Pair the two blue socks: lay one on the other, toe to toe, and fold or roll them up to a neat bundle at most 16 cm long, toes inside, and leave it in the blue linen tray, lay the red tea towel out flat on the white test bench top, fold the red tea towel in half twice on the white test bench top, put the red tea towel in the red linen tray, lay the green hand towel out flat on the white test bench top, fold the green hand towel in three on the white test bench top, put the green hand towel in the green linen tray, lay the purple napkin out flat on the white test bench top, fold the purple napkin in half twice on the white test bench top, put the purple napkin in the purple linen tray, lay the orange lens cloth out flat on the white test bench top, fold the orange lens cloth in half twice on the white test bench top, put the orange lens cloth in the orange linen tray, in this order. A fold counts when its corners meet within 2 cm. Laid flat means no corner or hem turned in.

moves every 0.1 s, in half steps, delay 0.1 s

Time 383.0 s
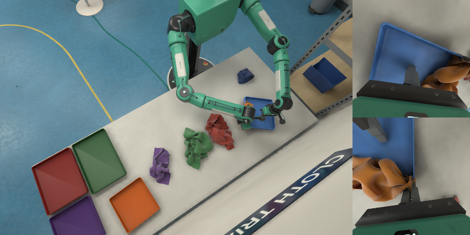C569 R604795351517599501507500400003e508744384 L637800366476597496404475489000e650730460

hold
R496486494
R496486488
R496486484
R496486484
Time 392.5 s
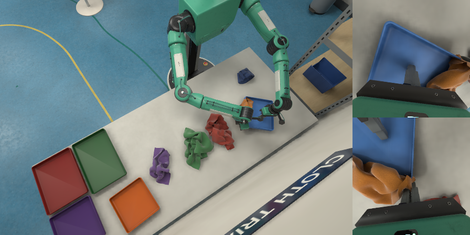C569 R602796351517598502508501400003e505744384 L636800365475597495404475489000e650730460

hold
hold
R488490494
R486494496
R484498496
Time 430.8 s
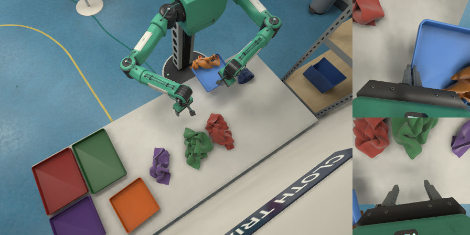C569 R504759361500600500426500433070e430722415 L569770415493599512447486584004e634713479

B499500500
B498500500
B497500500
B497500500
B497500500
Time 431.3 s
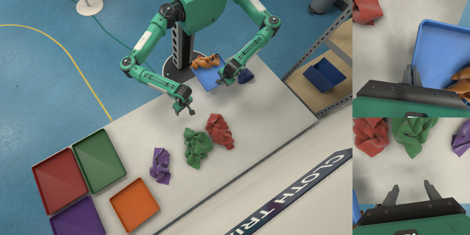C569 R503759363500600500426500433070e429722416 L569770416493599512447486584004e633713480

B497500500
B496500500
B496500500
B496500500
B496500500
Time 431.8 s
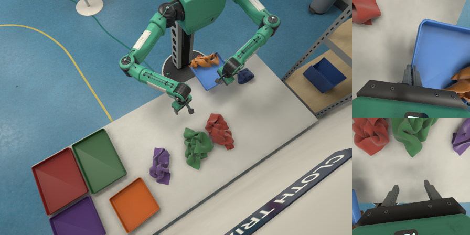C569 R502759364500600500426500433070e428722418 L567770418493599512447486584004e632713482

B495500500
B495500500
B495500500
B495500500
B495500500
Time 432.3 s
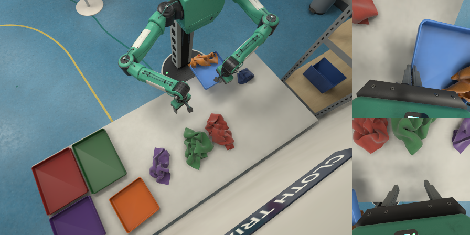C569 R501759366500600500426500433070e427722420 L566770420493599512447486584004e631713484

B495500500
B495500499
B494500499
B494500500
B494500501
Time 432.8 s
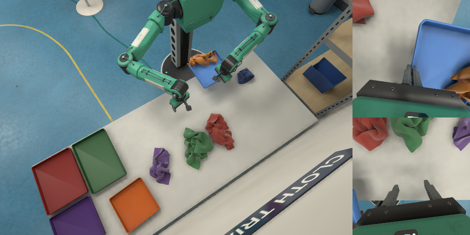C569 R499759369500600500426500433070e425722423 L564770422493599512447486584004e629713487

B495500500
B495500500
B495500500
B494500500
B495500500
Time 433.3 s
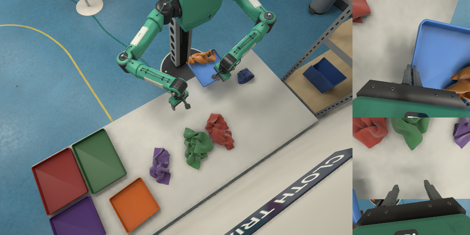C569 R498759371500600500426500433070e423722425 L563770424493599512447486584004e628713489

B495500500
B495500500
B495500500
B496500500
B496500500
